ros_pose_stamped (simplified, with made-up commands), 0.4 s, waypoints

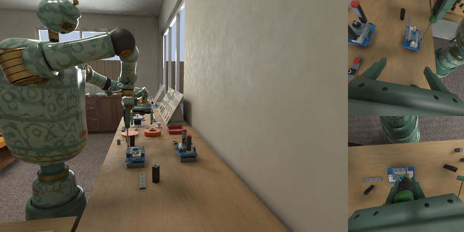R 336 63 988, -5 -1 -100, -22 97 0, 29. L 397 242 940, 0 -71 -71, -100 0 0, 100. Base. Camera 455 -958 1216, 11 97 -20, 99 -11 1
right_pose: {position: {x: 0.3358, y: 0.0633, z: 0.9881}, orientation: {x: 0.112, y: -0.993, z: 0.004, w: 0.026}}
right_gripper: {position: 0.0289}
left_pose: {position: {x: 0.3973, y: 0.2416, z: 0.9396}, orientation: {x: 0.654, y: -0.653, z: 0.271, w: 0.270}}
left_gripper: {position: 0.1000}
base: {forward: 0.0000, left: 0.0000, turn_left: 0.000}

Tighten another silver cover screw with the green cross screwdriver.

right_pose: {position: {x: 0.3349, y: 0.0616, z: 1.0006}, orientation: {x: 0.191, y: -0.981, z: 0.007, w: 0.030}}
right_gripper: {position: 0.0000}
base: {forward: 0.0001, left: 0.0000, turn_left: 0.000}
